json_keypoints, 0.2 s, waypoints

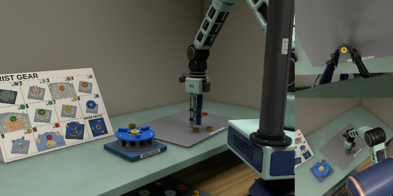R 471 147 52, 0 0 -100, 74 -67 0, 38. Base. Camera -691 492 386, 97 -12 -19, -12 -99 0
{"arm": {"points": [471.0, 146.5, 172.3, 449.0, 166.1, 52.3, 492.3, 126.9, 52.2]}, "base": [0.0, 0.0, 0.000]}

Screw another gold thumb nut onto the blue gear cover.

{"arm": {"points": [470.7, 146.1, 161.5, 449.1, 165.7, 41.5, 492.3, 126.4, 41.5]}, "base": [-0.2, 0.0, 0.000]}
